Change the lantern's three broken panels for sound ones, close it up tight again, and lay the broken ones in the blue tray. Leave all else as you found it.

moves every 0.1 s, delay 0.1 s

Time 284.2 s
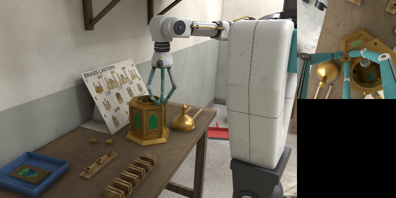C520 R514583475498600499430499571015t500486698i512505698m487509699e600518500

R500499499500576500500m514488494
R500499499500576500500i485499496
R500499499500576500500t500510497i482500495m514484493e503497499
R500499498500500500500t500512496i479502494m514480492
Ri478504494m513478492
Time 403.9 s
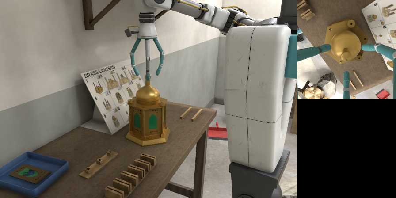C520 R500556488499600505498495600079t500454699i540523699m460523699e585508501

R501492474
R501497460499500500500e498493499
R502498448499500501500e497492499
R502498440498500501500e493489498
R503499436e488491498
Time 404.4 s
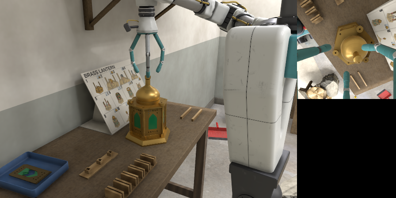C520 R500553476499600504498496600079t500454699i540523699m460523699e583504500

R502500439498500500500
R502500445498500500500
R501499457
R501499468
R500498482
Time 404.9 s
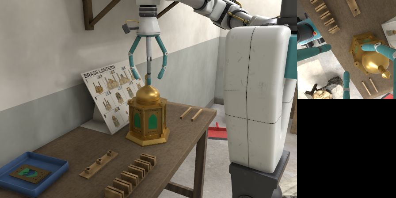C520 R501553452498600502498498600079t500454699i540523699m460523699e576500499

hold
hold
hold
hold
hold
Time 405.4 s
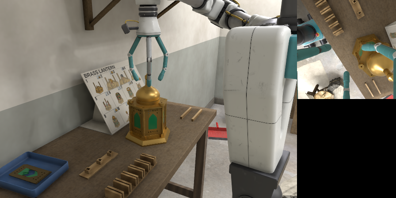C520 R501552448498600502498498600079t500454699i540523699m460523699e574499498

hold
hold
hold
hold
hold
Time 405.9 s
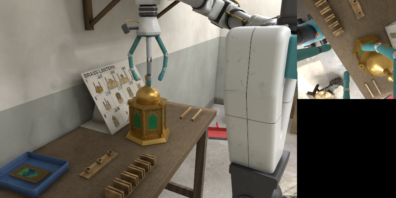C520 R501552448498600501498499600079t500454699i540523699m460523699e574499498

hold
hold
hold
hold
hold
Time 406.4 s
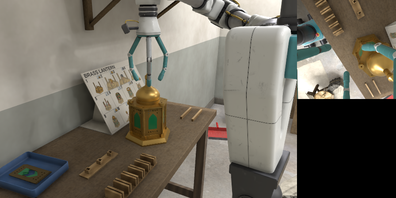C520 R501552448498600501498499600079t500454699i540523699m460523699e574499498

done
